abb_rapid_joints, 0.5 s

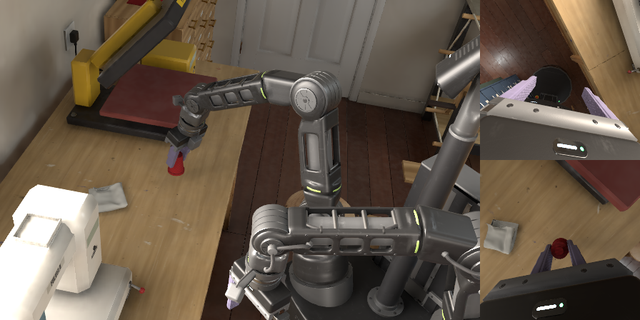R joints 61 -8 -11 111 -14 41 13, 170 -663 92, 5 -29 -96, -98 -20 1, 35. L joints -70 22 -32 93 -4 81 40, 389 -42 223, 0 0 -100, 0 -100 0, 110. Torso joints 533. Camera 857 376 1126, -52 -58 -63, -80 59 11
T_ROB_R: MoveAbsJ [61.0,-7.7,-11.1,110.9,-13.7,41.2,12.7], vmax, fine, tool0;
T_ROB_R: g_MoveTo 35.4;
T_ROB_L: MoveAbsJ [-70.0,21.8,-32.1,93.0,-4.2,80.9,39.7], vmax, fine, tool0;
T_ROB_L: g_MoveTo 110.0;
Set_torso [532.7];

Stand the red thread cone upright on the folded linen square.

T_ROB_R: MoveAbsJ [54.1,1.3,-7.9,100.3,-10.8,43.6,0.2], vmax, fine, tool0;
T_ROB_R: g_MoveTo 0.4;
